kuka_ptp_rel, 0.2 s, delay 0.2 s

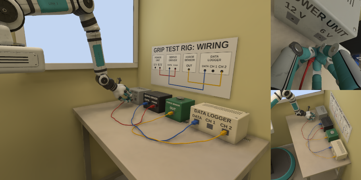R joints -20 62 106 28 -42 100, 689 142 53, 80 -5 -60, -23 -95 -23, 4, tips 0 -7 142, 8 -1 143, 2 8 142, -7 13 142, -12 -10 142. Torso joints 794. Camera 100 -670 315, 61 77 -20, 79 -62 1

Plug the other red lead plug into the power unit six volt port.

PTP_REL {A1 0.33, A2 0.25, A3 -0.98, A4 0.01, A5 0.68, A6 -0.44}
GRIP(6.4)
